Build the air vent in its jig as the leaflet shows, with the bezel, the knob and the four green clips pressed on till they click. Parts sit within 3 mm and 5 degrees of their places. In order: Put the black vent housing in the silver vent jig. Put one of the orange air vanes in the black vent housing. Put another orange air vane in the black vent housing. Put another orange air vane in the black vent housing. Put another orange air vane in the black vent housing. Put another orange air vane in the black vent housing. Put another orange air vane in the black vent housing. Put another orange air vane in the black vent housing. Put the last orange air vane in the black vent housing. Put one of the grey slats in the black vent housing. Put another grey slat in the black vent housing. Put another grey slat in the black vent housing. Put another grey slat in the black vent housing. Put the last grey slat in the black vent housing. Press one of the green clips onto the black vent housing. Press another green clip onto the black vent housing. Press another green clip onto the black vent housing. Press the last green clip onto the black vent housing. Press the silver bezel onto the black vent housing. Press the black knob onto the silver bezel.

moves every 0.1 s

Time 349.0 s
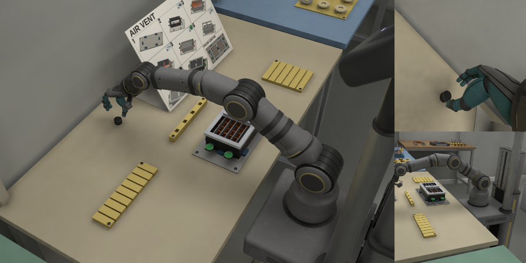C546 R436751522492600504413491549045t513510605i520569606m505568606e531695471

R501515501
hold
R501503500
R500501500
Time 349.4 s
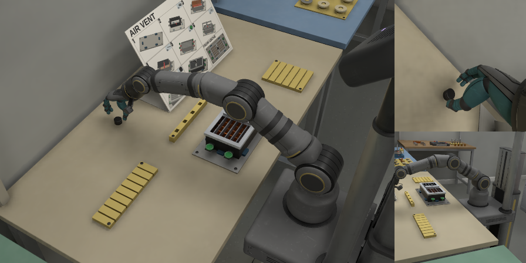C546 R436754522492600504413491549045t513510605i520569606m505568606e531696471

hold
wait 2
R500506501
R500513501500501500500
R500517501
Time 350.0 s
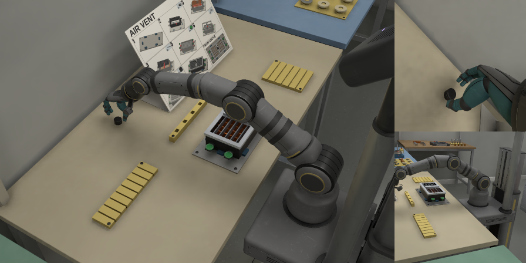C546 R436756522492600504414491550045t513510605i520569606m505568606e531697471

R501516501
R501511501
hold
hold
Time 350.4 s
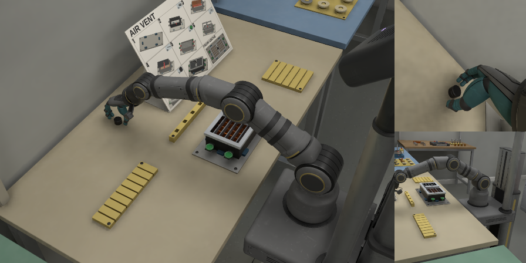C546 R436760522492600504414491550045t513510605i520569606m505568606e530698472

hold
R500500500t500504500i500497500m500496500
Rt500506500i500495500m500494500
Rm500494500
